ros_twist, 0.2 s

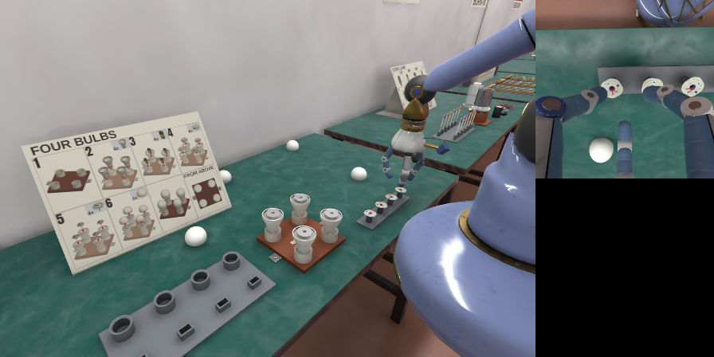R 138 -413 83, 0 1 -100, 91 42 1, 46, tips 0 -31 147, 27 16 147, -27 16 147. Base. Camera 348 415 491, 20 -86 -47, -98 -22 -2

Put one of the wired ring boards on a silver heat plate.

twist: {linear: {x: -0.048, y: -0.060, z: -0.074}, angular: {x: 0.00, y: 0.00, z: 0.05}}
gripper: {position: 0.046}
thumb: {thumb_x: 0.000, thumb_y: 0.000, thumb_z: 0.000}
index: {index_x: 0.000, index_y: 0.000, index_z: 0.000}
middle: {middle_x: 0.000, middle_y: 0.000, middle_z: 0.000}
cmd_vel: {linear: {x: 0.000, y: 0.000}, angular: {z: 0.00}}
